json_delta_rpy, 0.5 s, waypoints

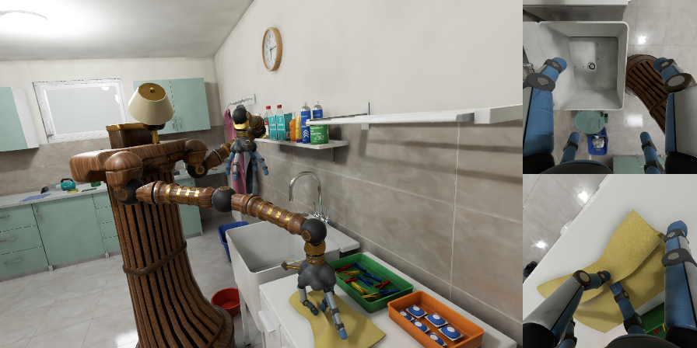R 920 -253 891, 0 0 -100, 69 72 0, 4, tips 0 -12 180, 130 0 170, 0 11 180, -130 0 170. L 477 143 1277, 0 0 -100, 0 -100 0, 195, tips 0 110 179, 110 0 179, 0 -110 179, -110 0 179. Camera 1136 -1022 1539, -43 88 -20, 90 42 -10

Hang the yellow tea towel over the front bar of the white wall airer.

{"right": {"position": {"x": -0.7, "y": 0.4, "z": 4.2}, "rotation": {"roll": 0.0, "pitch": -0.2, "yaw": 0.5}, "grip": 0.00, "thumb": {"thumb_x": 0.0, "thumb_y": 30.7, "thumb_z": -21.4}, "index": {"index_x": -4.0, "index_y": 0.0, "index_z": 2.0}, "middle": {"middle_x": 0.0, "middle_y": -42.4, "middle_z": -34.2}, "ring": {"ring_x": 0.9, "ring_y": 0.0, "ring_z": 0.9}}, "left": {"position": {"x": 0.3, "y": 0.2, "z": -0.1}, "rotation": {"roll": 0.1, "pitch": -0.1, "yaw": 0.0}}}
